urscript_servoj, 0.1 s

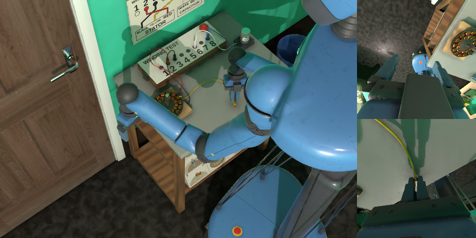R joints -5 -2 88 12 -96 -131, 377 -143 31, -19 19 -96, -69 -73 -1, 11. L joints 10 18 95 0 -113 -10, 529 296 203, 0 0 -100, 0 -100 0, 94. Torso joints 776. Base. Camera -153 822 1675, 34 -39 -86, -76 -65 -1
servoj([-0.0904, -0.0320, 1.5316, 0.2063, -1.6722, -2.2924]) # right
rq_move(226) # right
servoj([0.1774, 0.3176, 1.6512, 0.0000, -1.9691, -0.1774]) # left
rq_move(0) # left
set_torso([0.776])
set_base([0.000, 0.000, 0.0000])

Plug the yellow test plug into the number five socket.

servoj([-0.1442, -0.0714, 1.6875, 0.1097, -1.6578, -2.2743]) # right
rq_move(255) # right
servoj([0.1774, 0.3182, 1.6498, -0.0001, -1.9685, -0.1773]) # left
set_base([0.000, 0.000, 0.0001])
